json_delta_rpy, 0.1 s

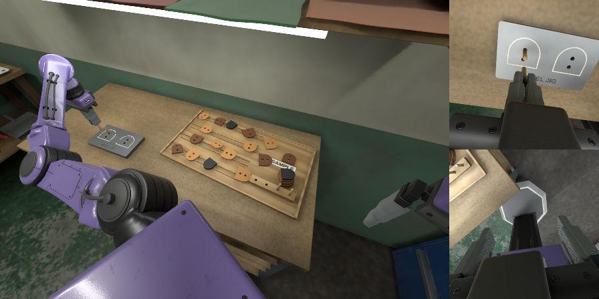R 326 -65 328, 0 0 -100, 0 -100 0, 94. L 53 807 108, 0 0 -100, 47 -88 0, 7. Base. Head 50 51. Camera 99 59 597, 41 48 -78, 77 -64 0

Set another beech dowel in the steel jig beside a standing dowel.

{"left": {"position": {"x": 0.1, "y": -0.1, "z": -6.2}, "rotation": {"roll": -0.1, "pitch": 0.0, "yaw": 0.0}, "grip": 0.00}}
